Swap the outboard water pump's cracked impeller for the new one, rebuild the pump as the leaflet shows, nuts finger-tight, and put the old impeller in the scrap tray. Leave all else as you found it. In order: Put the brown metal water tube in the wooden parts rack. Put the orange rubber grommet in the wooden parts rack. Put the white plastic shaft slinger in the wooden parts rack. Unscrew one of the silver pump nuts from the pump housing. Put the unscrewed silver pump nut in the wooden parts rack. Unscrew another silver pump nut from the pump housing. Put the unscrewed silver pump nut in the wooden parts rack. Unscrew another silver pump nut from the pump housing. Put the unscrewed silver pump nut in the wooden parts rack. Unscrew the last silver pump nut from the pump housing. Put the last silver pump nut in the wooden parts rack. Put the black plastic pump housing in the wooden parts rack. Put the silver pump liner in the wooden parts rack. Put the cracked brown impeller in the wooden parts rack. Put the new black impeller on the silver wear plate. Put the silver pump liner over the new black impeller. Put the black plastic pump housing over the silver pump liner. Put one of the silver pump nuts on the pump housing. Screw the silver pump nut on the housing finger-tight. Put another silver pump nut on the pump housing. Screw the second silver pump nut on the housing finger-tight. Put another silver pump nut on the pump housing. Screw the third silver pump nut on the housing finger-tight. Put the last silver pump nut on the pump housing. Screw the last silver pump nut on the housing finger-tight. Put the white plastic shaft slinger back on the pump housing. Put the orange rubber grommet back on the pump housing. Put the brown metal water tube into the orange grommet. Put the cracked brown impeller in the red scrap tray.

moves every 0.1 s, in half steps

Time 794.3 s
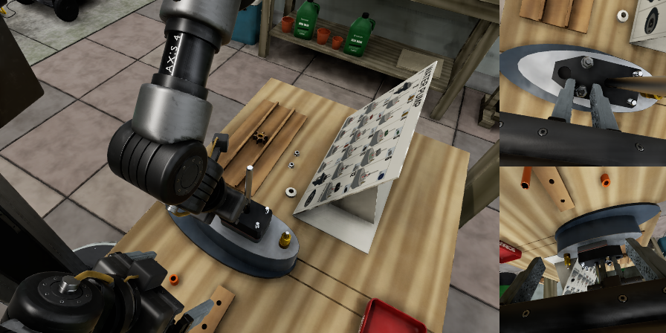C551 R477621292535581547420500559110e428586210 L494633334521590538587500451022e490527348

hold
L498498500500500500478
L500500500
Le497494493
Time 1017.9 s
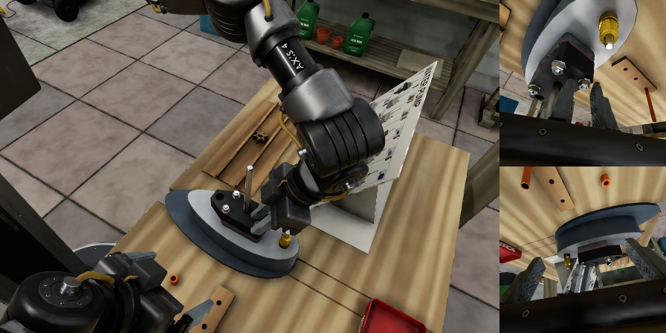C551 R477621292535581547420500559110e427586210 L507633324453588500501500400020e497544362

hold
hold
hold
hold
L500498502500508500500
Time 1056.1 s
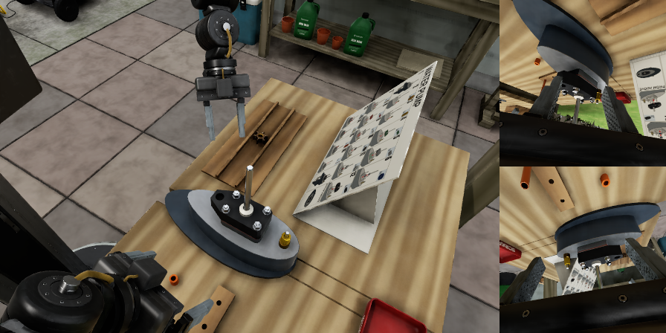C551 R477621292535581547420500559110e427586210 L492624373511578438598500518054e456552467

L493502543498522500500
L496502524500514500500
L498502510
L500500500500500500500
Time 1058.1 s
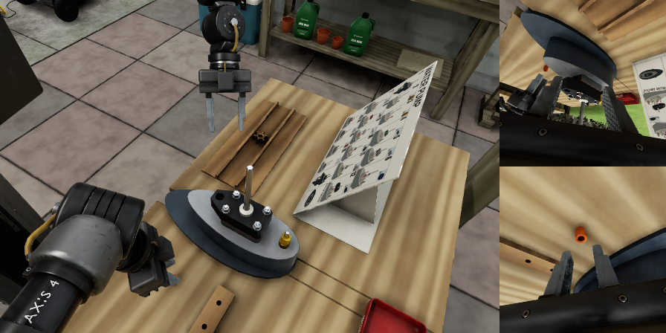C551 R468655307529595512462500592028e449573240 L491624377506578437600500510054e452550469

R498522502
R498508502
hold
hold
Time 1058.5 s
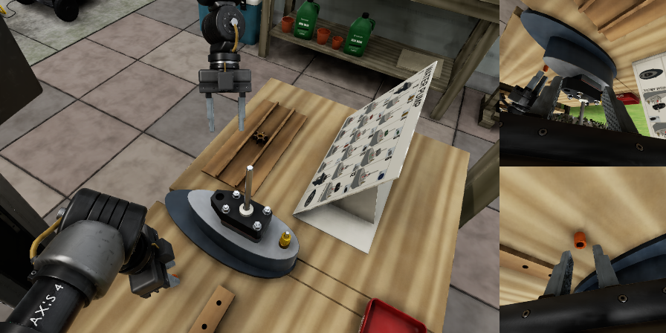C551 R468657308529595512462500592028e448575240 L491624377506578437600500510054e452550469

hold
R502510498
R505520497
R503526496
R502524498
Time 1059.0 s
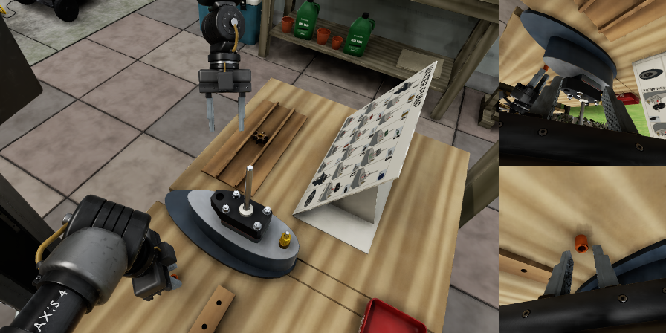C551 R468660307529595512462500592028e447578240 L491624377506578437600500510054e452550469

R500516500
hold
hold
hold
R500502500500500502495
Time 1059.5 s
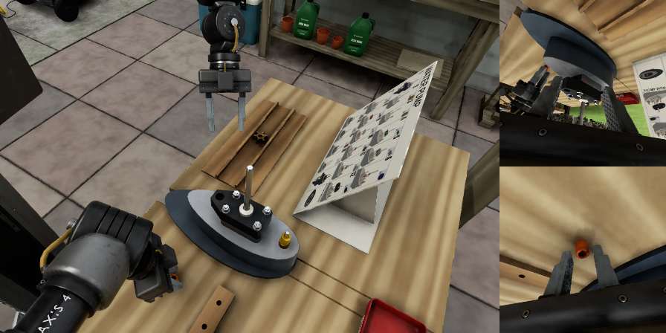C551 R468662307529595512462500592028e446579240 L491624377506578437600500510054e452550469

R500506500500500502472
R500504500500500500500
hold
hold
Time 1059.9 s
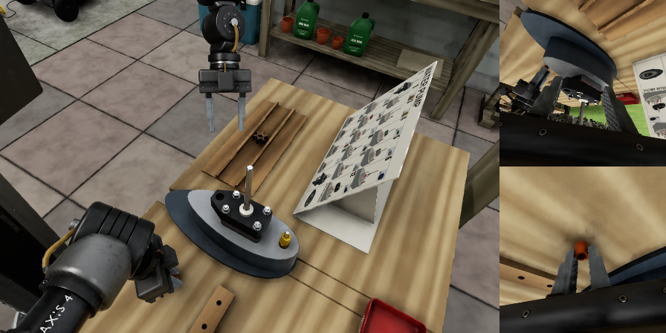C551 R468663307529595512462500592016e446580240 L491624377506578437600500510054e452550469

hold
hold
R500484502
R499466504
R499448504e515460506
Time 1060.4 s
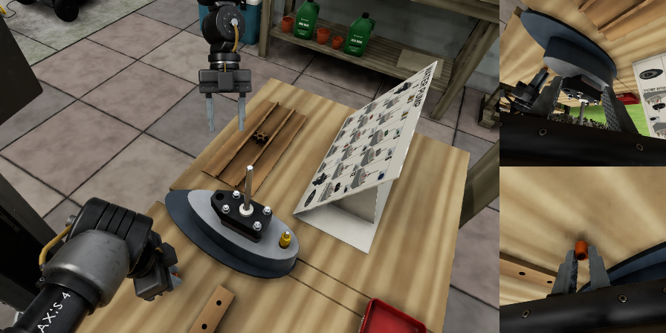C551 R468660308529595512462500592016e447578240 L491624377506578437600500510054e452550469

R499438504
R504430511e528424518
R511428518e530412529
R522428530e530404539
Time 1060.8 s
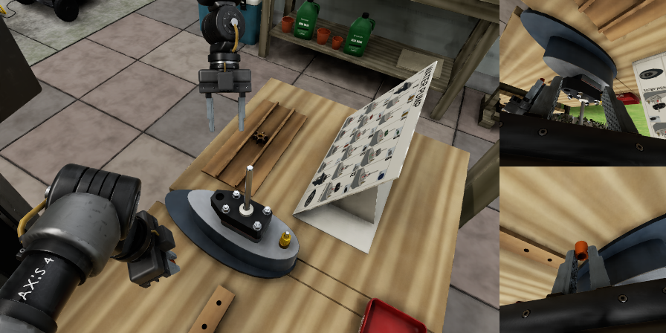C551 R469646310529595512462500592016e452564243 L491624377506578437600500510054e452550469

R525434536e522418542
R528438541
R531442545
R535452550
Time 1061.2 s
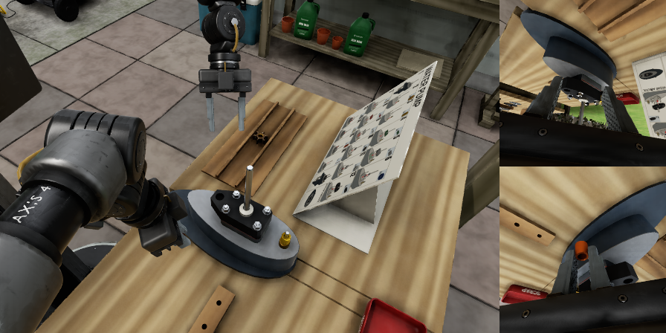C551 R475634318528595512462500592016e456550252 L491624377506578437599500510054e452550469

R540458555
R541468561
R541478565
R537488564
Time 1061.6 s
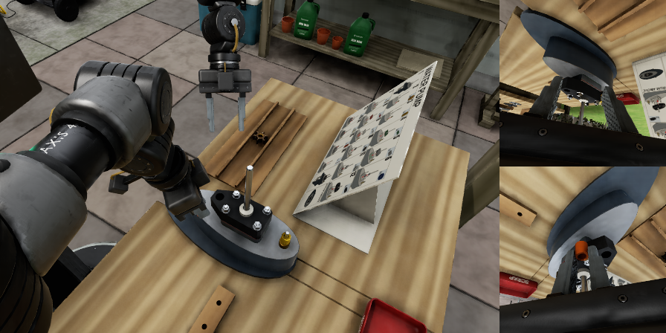C551 R483627330528595512462500592016e457546264 L491624377506578437600500510054e452550469

R534496558e497492560
R527508547
R521516534
R511516518
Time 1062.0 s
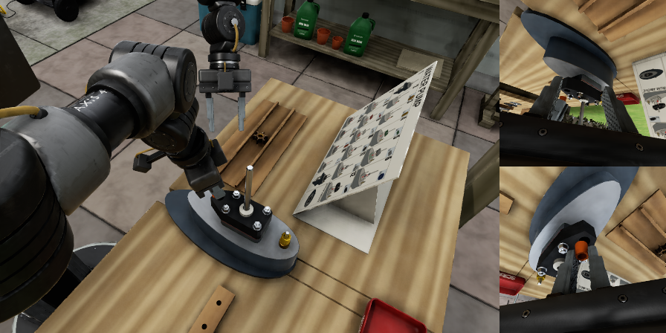C551 R489628340528595512462500592016e456546275 L491624377506578437600500510054e452549469

hold
hold
hold
hold
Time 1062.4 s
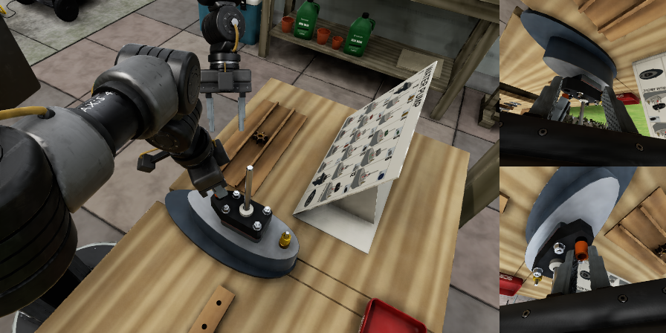C551 R490629341529595512462500592016e456547276 L491624377506578437600500510054e452549469

R500504500
R502508500
R502510500
R502508500
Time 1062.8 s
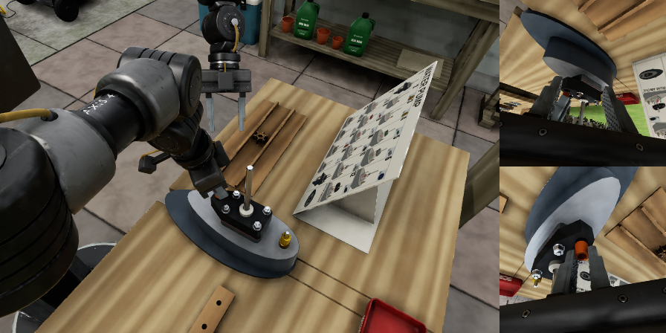C551 R490630341529595512462500592016e456548276 L491624377506578437600500510054e452549469

R500506500
hold
R500500500
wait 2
R498502500
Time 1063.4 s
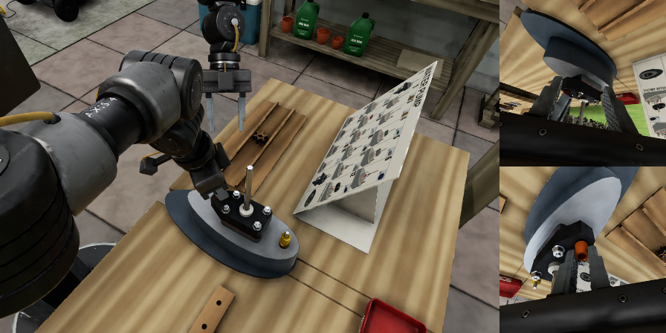C551 R491631341529595512462500592016e456548276 L491624377506578437600500510054e452549469

R498504500
R498506502
R500506502
R500506502
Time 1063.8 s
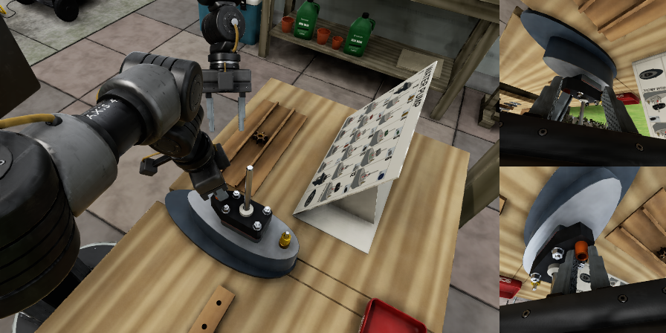C551 R490632341529595512462500592016e456549277 L491624377506578437600500510054e452549469

R500508500
hold
hold
hold
R498504500
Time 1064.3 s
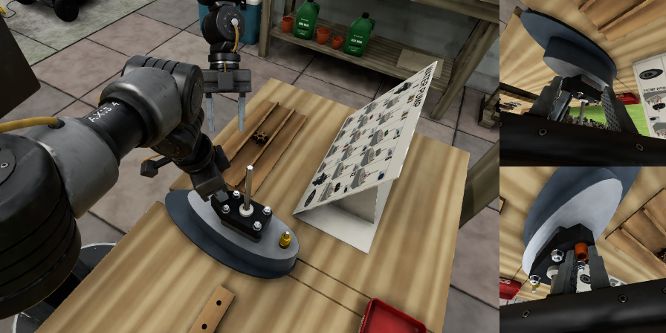C551 R490633341529595512462500592016e456550277 L491624377506578437600500510054e452549469

R498506502
R498508502
R498508502
R500508502
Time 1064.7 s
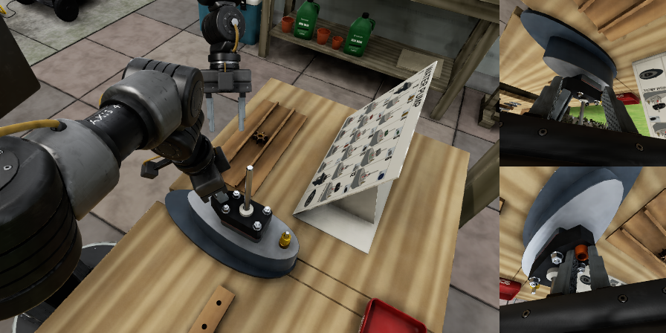C551 R490634341529595512462500592016e456550277 L491624377506578437600500510054e452549469

R500508502
R500510502
R500512502
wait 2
R498508502
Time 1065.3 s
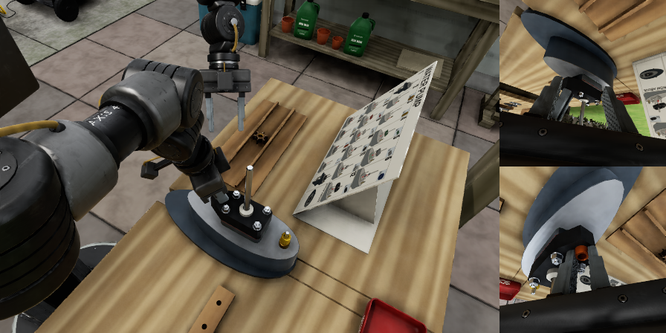C551 R490634341529595512462500592016e455551277 L491624377506578437600500510054e452549469

R498502502
R498496502
R498492502
R498490502
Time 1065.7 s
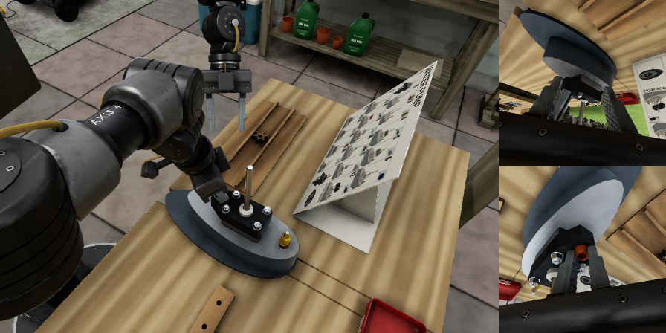C551 R490634341528595512462500592016e456550277 L491624377506578437600500510054e452549469

hold
hold
hold
R500492502
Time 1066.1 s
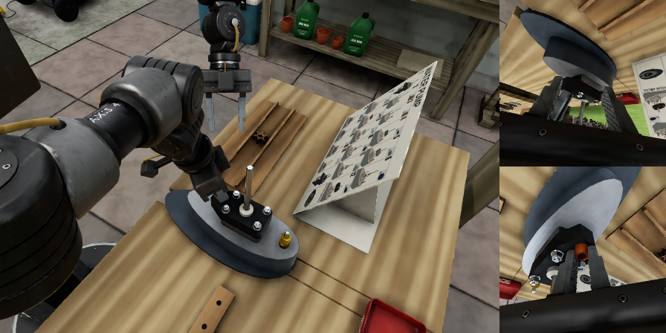C551 R490633341529595512462500592016e456550277 L491624377506578437600500510054e452549469

R500488502
R500484502
R500484502
R500492500
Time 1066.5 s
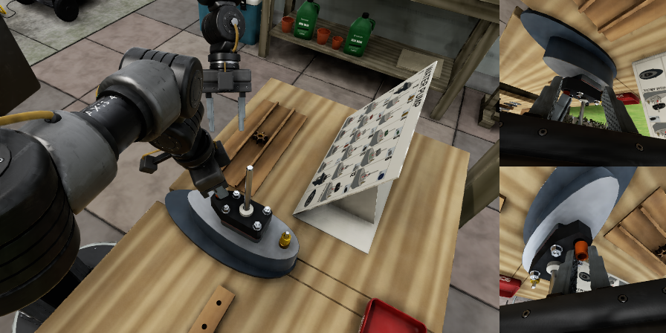C551 R490630342529595512462500592016e456548277 L491624377506578437600500510054e452549469

R500504498
R501510496
R501510496
R498508498
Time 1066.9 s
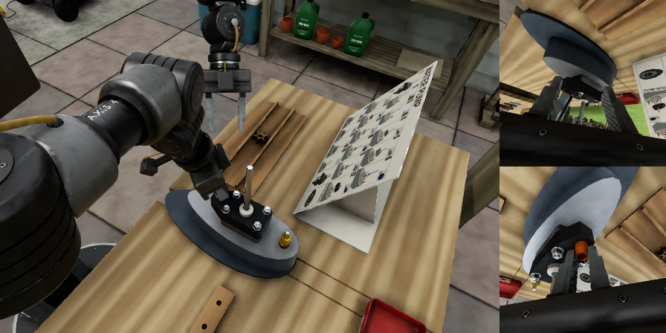C551 R490632341529595512462500592016e456549277 L491624377506578437600500510054e452549469

R498510500
R500510500
R500508500
hold
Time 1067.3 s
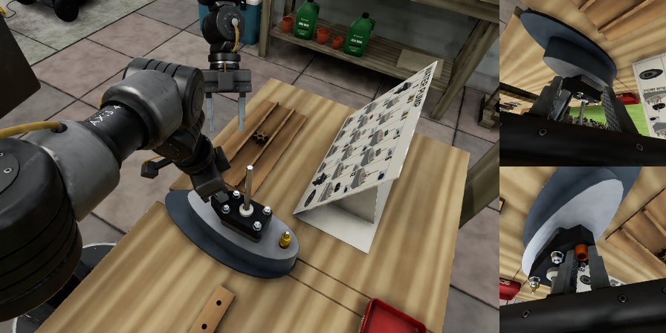C551 R490634341529595512462500592016e456550277 L491624377506578437600500510054e452549469

hold
hold
R500504500
R500508500
R500512500
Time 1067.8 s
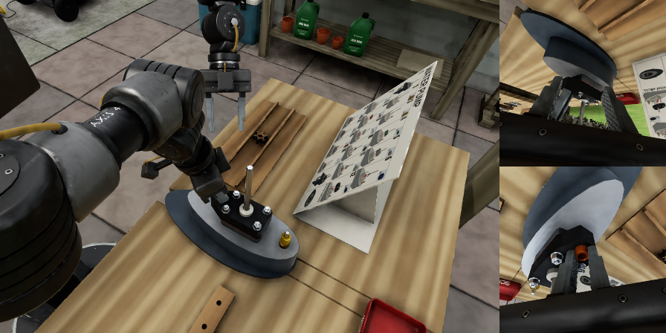C551 R490634341529595512462500592016e456551277 L491624377506578437600500510054e452549469

R500514500
R500518500
R500522502
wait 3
R500516502
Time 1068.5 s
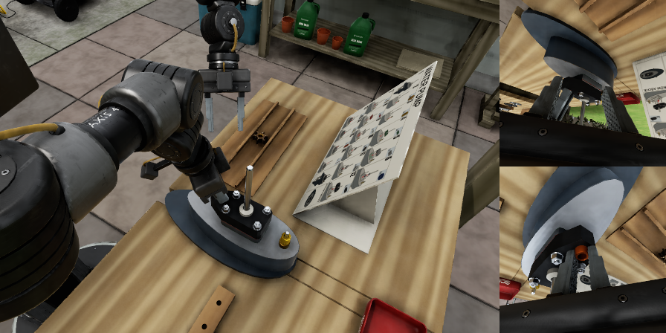C551 R490634341529595512462500592016e455551277 L491624377506578437600500510054e452549469

R500512502
R500506502
R500502502
R500500502
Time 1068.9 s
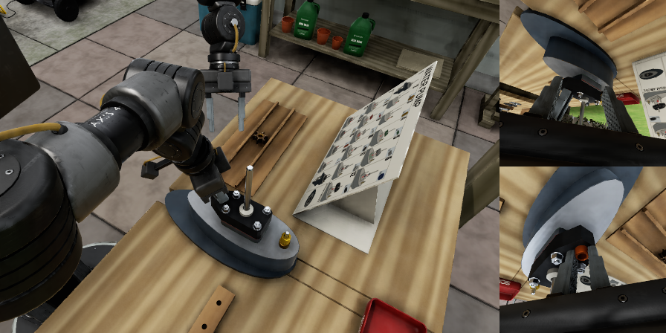C551 R490634341529595512462500592016e455551277 L491624377506578437600500510054e452549469

R500498502
R500496502
R500494502
hold
hold
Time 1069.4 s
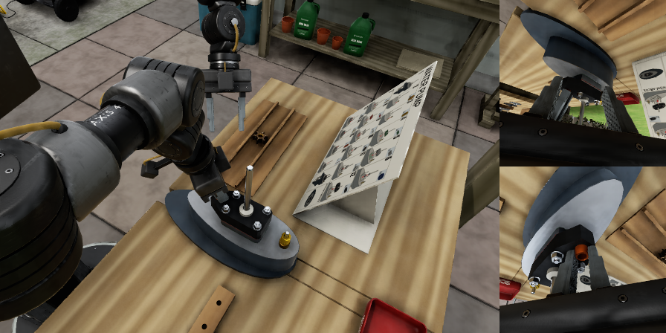C551 R490634341529595512462500592016e456551277 L491624377506578437600500510054e452549469

hold
R500492502e502488500
R500486500 Le500500500
R500482502
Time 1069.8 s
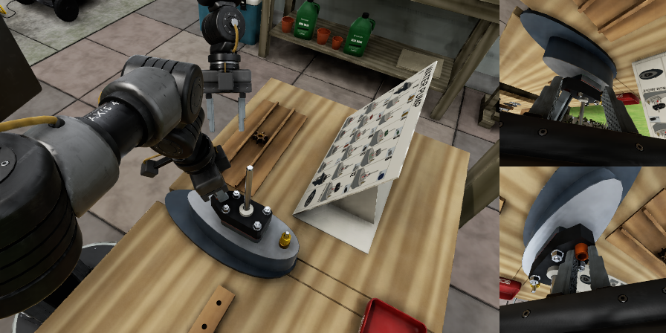C551 R490632341528595511462500592016e456549277 L491624377506578437600500510054e452550469

R500484502
hold
R500504498
R500510500
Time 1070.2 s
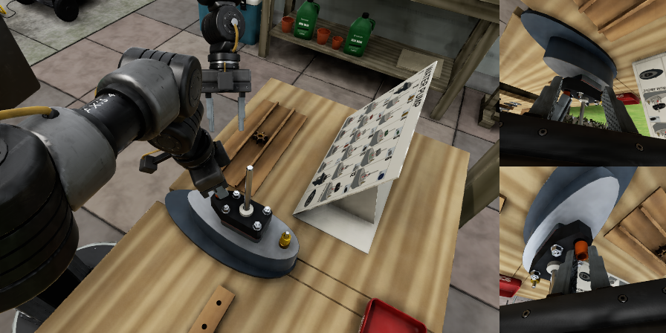C551 R490631341529595512462500592016e456548277 L491624377506578437600500510054e452549469

R500512500
R498510500
R498512498
R498516498
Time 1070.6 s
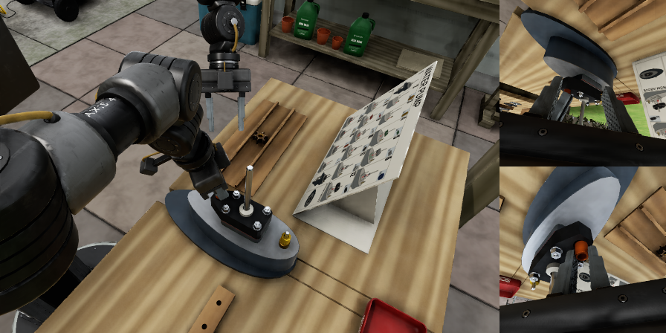C551 R490632341529595512462500592016e456548277 L491624377506578437600500510054e452549469

R498520498
R498524498
R498530498
R498534498
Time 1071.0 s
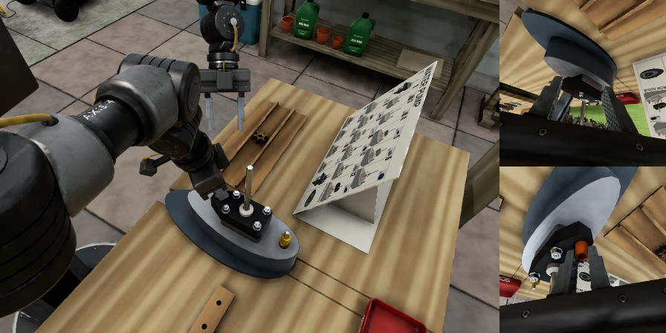C551 R490632341530595513462500592016e456549277 L491624377507578437600500510054e452549469

R498538498
R498536498
hold
hold
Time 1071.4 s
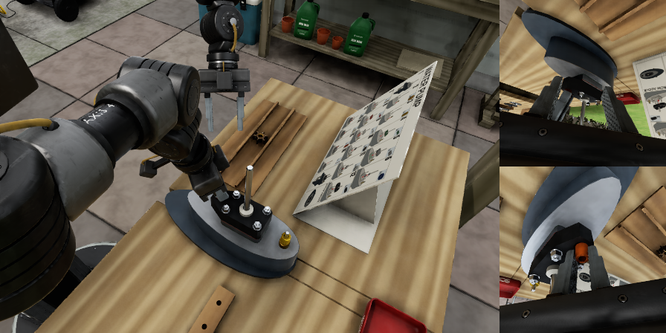C551 R490633341530594513462499592016e456550276 L490624377507578437600500510054e452549469

R498530498
R498524498
R498520498
R498516498
hold
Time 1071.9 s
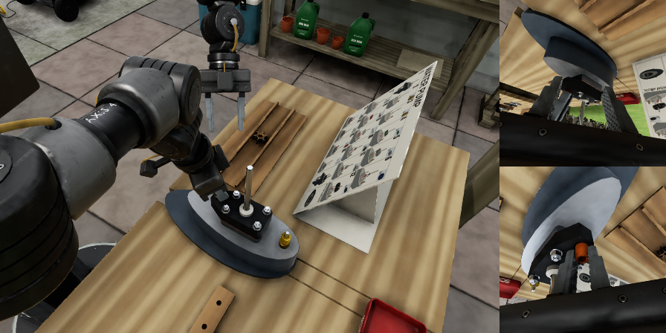C551 R490633341530595513462500592016e456550276 L491624377506578437599500510054e452549469

R500514498
hold
R500512498
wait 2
R498506498
R498500498
R499498496
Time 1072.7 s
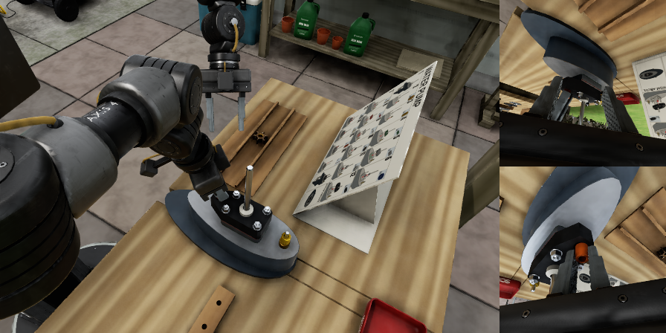C551 R490633341529595512462500592016e456549277 L491624377506578437600500510054e452549469

R499496496
hold
hold
hold
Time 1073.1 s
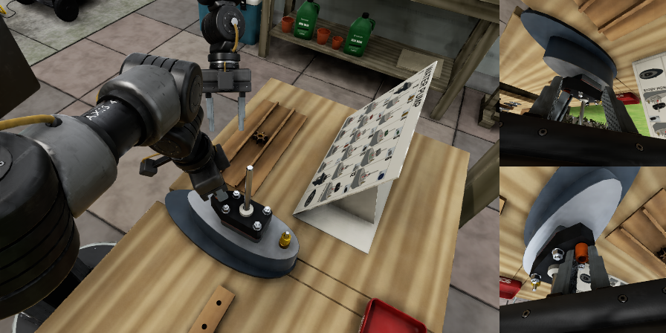C551 R490632341529595512462500592016e456549277 L491624377506578437600500510054e452549469

hold
R500504500
R500506498
R500506500
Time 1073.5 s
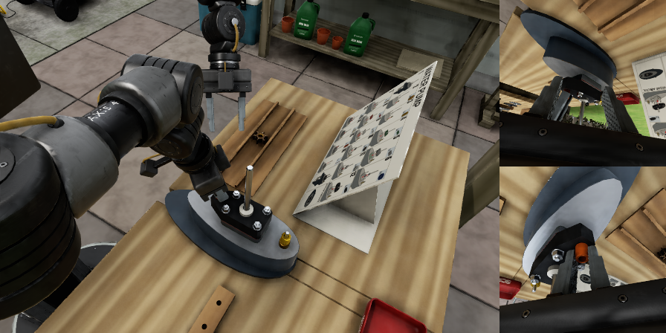C551 R490633341529595512462500592016e456549277 L491624377506578437600500510054e452549469

R500506500
R500508500
R500508500
hold
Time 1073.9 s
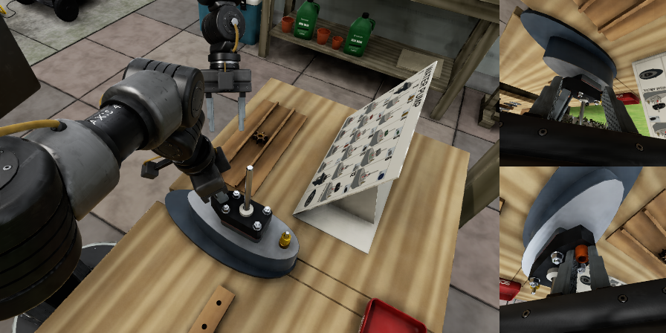C551 R490634341529595512462500592016e456550277 L491624377506578437600500510054e452549469

hold
R500502500500500500514
R500502500500500500505
hold
hold
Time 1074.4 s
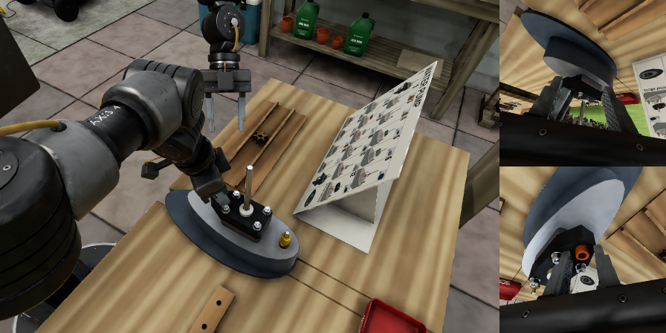C551 R490634341529595512462500592026e456550277 L491624377506578437600500510054e452549469

hold
hold
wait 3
R500502498500500500479
hold
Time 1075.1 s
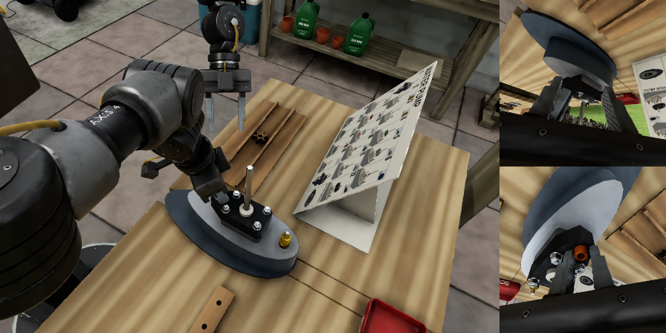C551 R490634341529595512462500592021e456550277 L491624377506578437600500510054e452549469

hold
R500502498
hold
R500506500
R500510500
R500514500
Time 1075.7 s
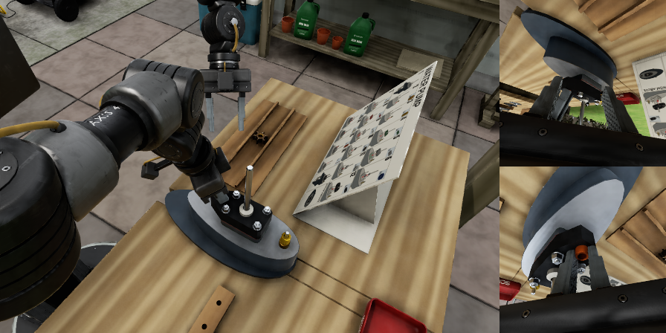C551 R490634341529595512462500592016e456550277 L491624377506578437600500510054e452549469

R500516500
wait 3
R500514500
R500510500
R500506500
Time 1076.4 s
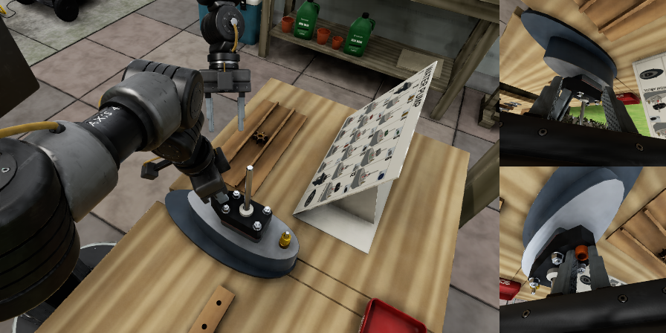C551 R490634341529595512462500592016e456551277 L491624377506578437600500510054e452549469

R500504500
R502502500
R502500500
R502498500
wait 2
R500504500
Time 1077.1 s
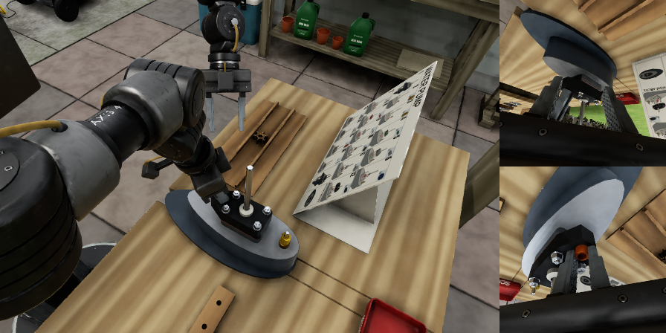C551 R491634341528595512462500592016e456550277 L491624377506578437600500510054e452549469

R502506500
R502508500
hold
hold
R502504500500500500515
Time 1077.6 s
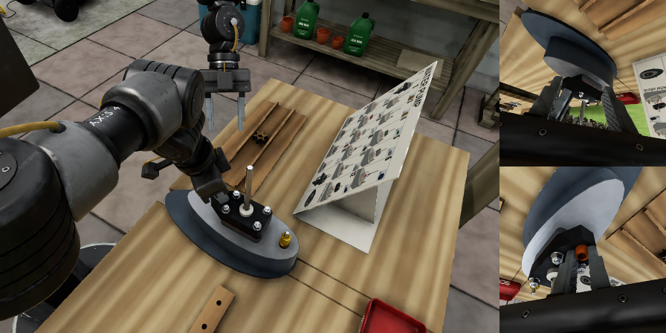C551 R491634341529595512462500592016e456551277 L491624377506578437600500510054e452549469

R500502500500500500505
R500500500
R500498500
R494486497
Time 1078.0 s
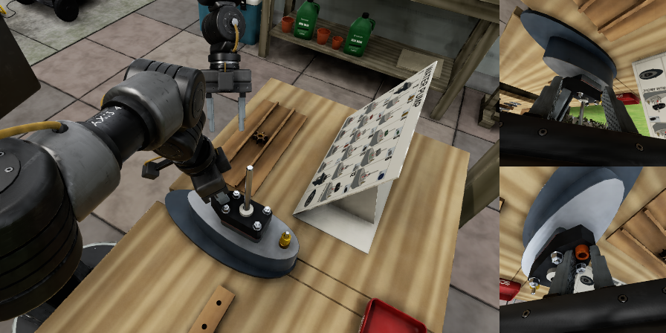C551 R491634341529595512462500592021e456551277 L491624377506578437600500510054e452549469

R490476497
R492478497
hold
hold
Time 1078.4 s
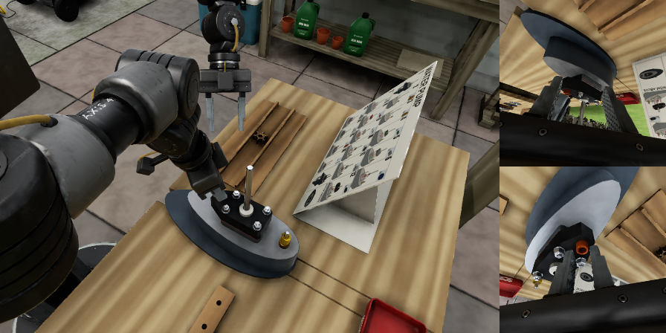C551 R489630340529595512462500592021e456548276 L491624377506578437600500510054e452549469

hold
R495486491
R489472482
R483468465
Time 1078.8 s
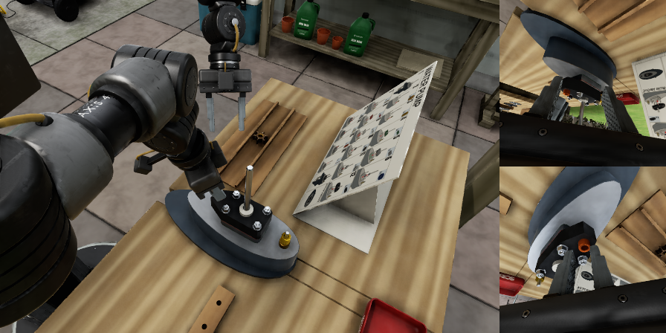C551 R489628339529595512462500592021e456547274 L491624377506578437600500510054e452549469

R480476448500500500503
R480482434502494500500
R481488428502488498507
R484494423502484498500e496488404
